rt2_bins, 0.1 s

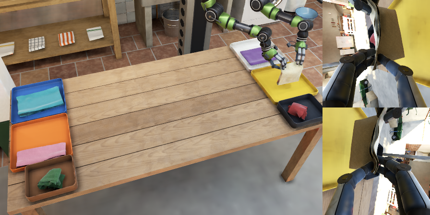R 684 164 171, 81 38 -45, 41 19 89, 0, tips 0 -11 145, 12 6 147, -12 5 147. L 696 283 172, 72 -53 -45, -36 27 -89, 1, tips 0 9 146, 12 -9 148, -12 -8 147. Base. Camera 1684 -1109 1393, -61 27 -74, 41 91 0

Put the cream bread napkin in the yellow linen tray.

0 131 128 121 126 131 128 255 128 128 128 128 128 128 128 128 128 131 128 122 130 131 127 255 128 128 128 128 128 128 128 128 128 128 128 128
